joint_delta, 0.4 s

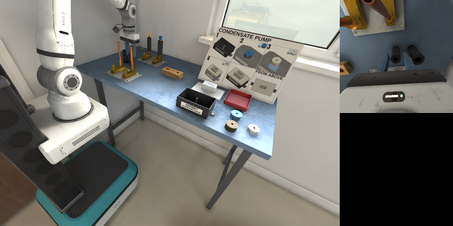R joints -8 13 113 0 53 9, 506 66 873, 0 0 -100, 0 100 0, 39. Torso joints 335. Camera -177 -624 1222, 67 36 -64, 54 -84 9

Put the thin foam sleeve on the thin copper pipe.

R500512508500480500500
